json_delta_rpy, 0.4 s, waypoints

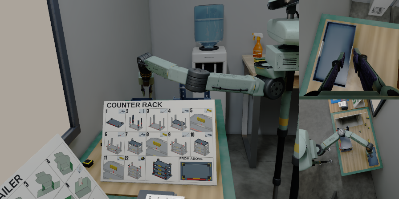R 851 -190 120, 12 -44 -89, -98 -18 -4, 24. Base. Camera 509 1315 627, 20 -92 -33, -98 -19 -7

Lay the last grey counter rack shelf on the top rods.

{"arm": {"position": {"x": -5.2, "y": -22.3, "z": -32.7}, "rotation": {"roll": -3.4, "pitch": 1.7, "yaw": -10.5}}, "base": {"forward": -0.3, "left": 0.1, "turn_left": 0.0}}
